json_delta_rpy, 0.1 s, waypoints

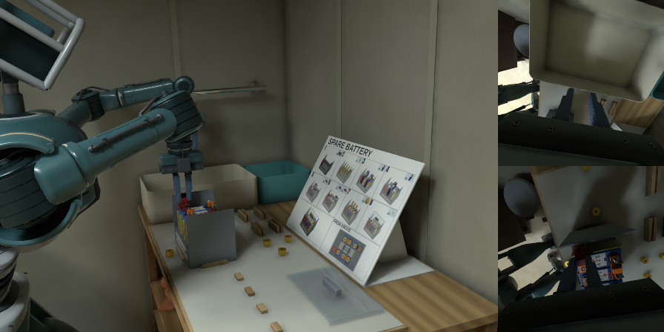R 381 183 929, 0 1 -100, 100 0 0, 17. L 461 442 1000, 0 -1 -100, 100 0 0, 28. Base. Camera 158 -999 1289, 32 92 -23, 94 -34 -5

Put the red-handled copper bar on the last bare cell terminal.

{"right": {"position": {"x": 0.2, "y": 0.1, "z": -9.1}, "rotation": {"roll": -0.1, "pitch": 0.1, "yaw": 0.4}, "grip": 0.00}, "left": {"position": {"x": 0.3, "y": -0.3, "z": 0.4}, "rotation": {"roll": 0.6, "pitch": 0.1, "yaw": -0.3}}, "base": {"forward": -0.3, "left": -0.1, "turn_left": 0.0}}
